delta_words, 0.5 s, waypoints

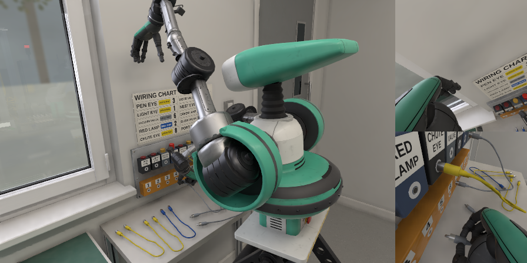R -96 580 1119, -37 89 27, 77 13 62, 2, tips 17 35 106, 18 59 108, 6 45 63, -11 43 56, -22 42 51. L -178 -24 982, -2 100 2, 79 3 -61, 96, tips 15 12 123, 21 -106 124, 4 -106 125, -13 -107 122, -28 -104 102. Base. Camera 666, -1 27 96, 100 5 0

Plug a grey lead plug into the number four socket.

R left 9 down 3 away 10 tipaway 0 close 2t500507497i501493497m500499500r500500500l501500501 L right 0 B500500500
